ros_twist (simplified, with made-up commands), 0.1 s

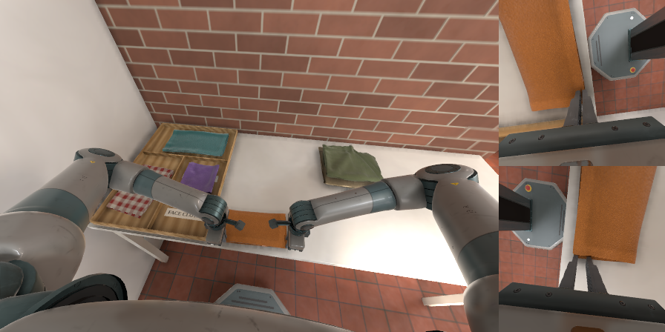R 381 -117 815, 0 0 -100, 100 0 0, 20. L 361 151 819, 0 -1 -100, -100 1 0, 4. Base. Head 8 50. Camera 131 10 1577, 63 9 -77, 14 -99 0

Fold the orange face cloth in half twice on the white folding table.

right_twist: {linear: {x: 0.000, y: 0.000, z: 0.000}, angular: {x: 0.00, y: 0.00, z: 0.00}}
right_gripper: {position: 0.020}
left_twist: {linear: {x: -0.003, y: 0.004, z: 0.001}, angular: {x: 0.00, y: 0.00, z: 0.00}}
left_gripper: {position: 0.007}
cmd_vel: {linear: {x: 0.000, y: 0.000}, angular: {z: 0.00}}
head: {pan: 0.00, tilt: 0.00}
